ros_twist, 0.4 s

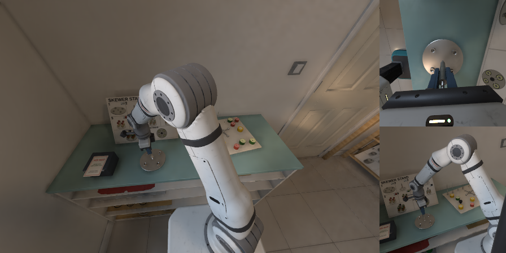R 438 326 98, 0 0 -100, 99 14 0, 15. Base. Camera 6 143 671, 72 -6 -69, -9 -100 0

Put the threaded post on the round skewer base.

twist: {linear: {x: 0.000, y: 0.000, z: -0.025}, angular: {x: 0.00, y: 0.00, z: 0.00}}
gripper: {position: 0.000}
cmd_vel: {linear: {x: 0.000, y: 0.000}, angular: {z: 0.000}}
